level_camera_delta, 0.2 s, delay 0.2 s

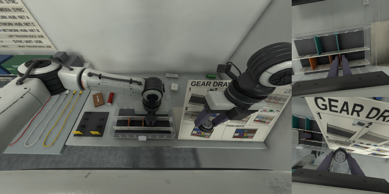R 234 362 154, 0 100 0, 100 0 0, 56. L 22 484 206, 0 100 0, 100 0 -1, 13. Base. Head 0 52. Camera 518, 0 79 62, 100 0 0

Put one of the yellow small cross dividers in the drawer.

R500500500500500500493 L477455498500509500504 B500500500 E501500
